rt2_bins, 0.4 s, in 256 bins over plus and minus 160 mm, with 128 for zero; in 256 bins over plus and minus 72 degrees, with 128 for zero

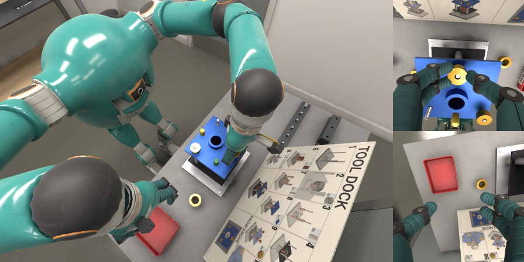R 518 -234 227, 1 1 -100, 10 99 1, 62, tips 0 -40 145, 12 39 146, -12 39 146. L 582 1 184, 0 0 -100, -1 -100 0, 17, tips 0 18 145, 12 -15 146, -12 -16 146. Base. Camera 626 -185 634, -32 34 -88, 79 61 -6

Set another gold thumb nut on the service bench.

0 128 128 128 128 128 128 128 128 128 128 128 128 128 128 128 128 128 129 135 128 128 128 251 128 128 128 128 128 128 128 128 128 128 128 128
